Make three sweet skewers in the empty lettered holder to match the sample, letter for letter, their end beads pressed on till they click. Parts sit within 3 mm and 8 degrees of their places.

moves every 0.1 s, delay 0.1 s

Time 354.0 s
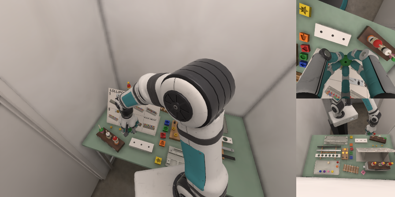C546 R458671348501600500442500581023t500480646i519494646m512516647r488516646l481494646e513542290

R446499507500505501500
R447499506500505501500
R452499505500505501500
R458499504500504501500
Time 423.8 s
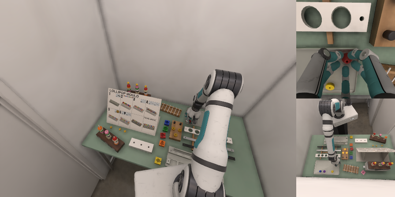C546 R584715392500600500467500595027t500478647i520494647m513517646r487518646l479493646e562573332

R503499501
R502499500
hold
hold
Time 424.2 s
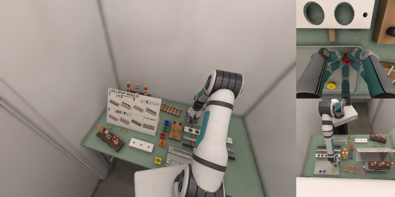C546 R585715392500600500467500595027t500478647i520494647m513517646r487518646l479493646e562573332

R500500499t500498500i502499500m501502500r499501500l498499500
R499500499t500496500i504499500m502503500r498503500l496499500
R498501499
R498503499
R499504499
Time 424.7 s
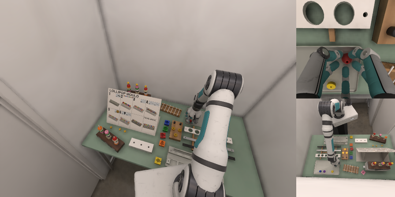C546 R585716392500600500467500595033t500475647i523493647m514520646r486520646l476492646e562574333

R499503499
R500502499
R500501499
hold
